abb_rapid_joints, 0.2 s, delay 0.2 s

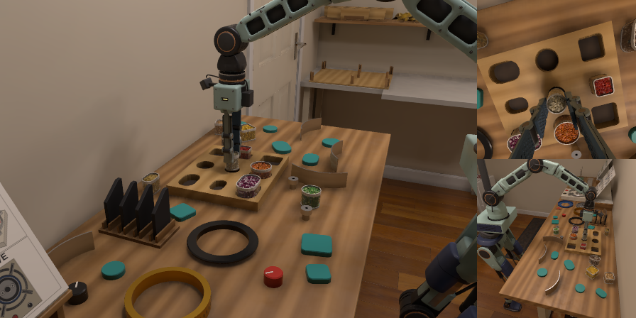R joints -3 51 -10 69 9 61 -1, 652 -22 79, 0 0 -100, -10 -99 0, 34. Torso joints 405. Base. Camera 387 924 496, 23 -88 -41, -97 -26 0
MoveAbsJ [-3.4,51.2,-9.8,68.6,8.7,60.9,-1.1], vmax, fine, tool0;
g_MoveTo 34.5;
Set_torso [405.1];
Set_base [0.0,0.0,0.0];

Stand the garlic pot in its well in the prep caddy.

MoveAbsJ [-3.3,51.5,-9.8,68.6,8.7,60.6,-1.2], vmax, fine, tool0;
g_MoveTo 26.0;
